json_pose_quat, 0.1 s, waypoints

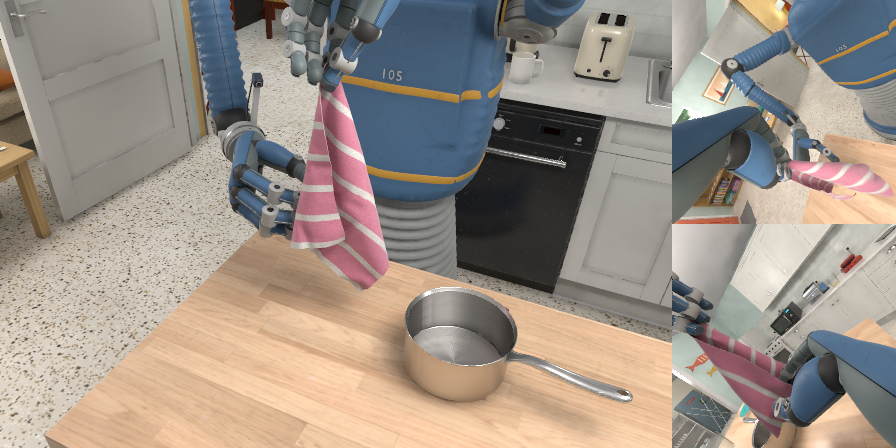R 693 71 221, 4 98 -17, 100 -4 0, 28, tips 26 48 198, 37 102 200, 7 102 199, -22 102 194. L 718 113 458, 30 -22 -93, 57 82 -1, 0, tips 26 -67 198, 36 -87 202, 8 -81 199, -22 -81 194. Camera 1427 462 737, -74 -36 -57, -43 90 1
{"right": {"position": [0.693, 0.071, 0.221], "rotation": [0.447, -0.550, -0.532, -0.464], "gripper": 0.028, "thumb": [0.026, 0.048, 0.198], "index": [0.037, 0.102, 0.200], "middle": [0.007, 0.102, 0.199], "ring": [-0.022, 0.102, 0.194]}, "left": {"position": [0.718, 0.113, 0.458], "rotation": [0.181, 0.294, 0.937, -0.060], "gripper": 0.000, "thumb": [0.026, -0.067, 0.198], "index": [0.036, -0.087, 0.202], "middle": [0.008, -0.081, 0.199], "ring": [-0.022, -0.081, 0.194]}}

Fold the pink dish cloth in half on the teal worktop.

{"right": {"rotation": [0.446, -0.550, -0.532, -0.465], "thumb": [0.027, 0.047, 0.197], "index": [0.037, 0.102, 0.199]}, "left": {"position": [0.716, 0.113, 0.458], "rotation": [0.183, 0.292, 0.937, -0.059], "thumb": [0.030, -0.099, 0.185], "index": [0.035, -0.062, 0.192], "middle": [0.008, -0.074, 0.195]}}
